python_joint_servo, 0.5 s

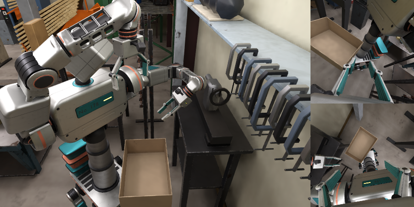R joints 150 -5 -94 58 -89 144 -164, 337 60 1439, 0 0 -100, 0 -100 0, 144. L joints 47 81 -36 122 -82 119 76, 291 312 1109, -41 -61 -68, -89 41 18, 49. Torso joints 329. Camera 887 -395 1821, -56 60 -57, 74 68 -1
right.servo_j([2.621, -0.086, -1.642, 1.020, -1.551, 2.516, -2.867])
right.gripper.move(0.144)
left.servo_j([0.823, 1.419, -0.633, 2.124, -1.429, 2.069, 1.324])
left.gripper.move(0.049)
torso.move(0.329)

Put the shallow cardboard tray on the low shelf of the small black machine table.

left.servo_j([0.799, 1.133, -0.781, 2.028, -1.574, 2.086, 1.038])
